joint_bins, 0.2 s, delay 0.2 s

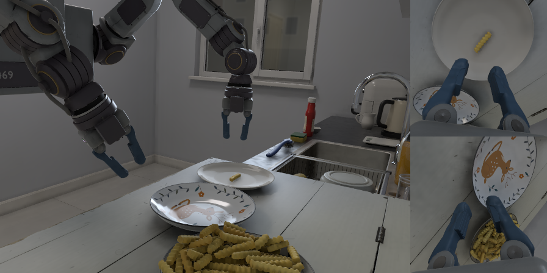R joints 124 26 41 114 18 -4 20, 409 -66 123, 25 47 -84, 34 77 54, 20. L joints 133 -3 -17 93 -19 -40 -65, 439 278 125, -1 0 -100, 92 38 -1, 26. Torso joints 480. Camera 796 -464 297, -50 84 -22, 85 52 5

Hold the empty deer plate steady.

113 129 127 124 115 141 125 71 114 126 124 121 122 135 104 93 128
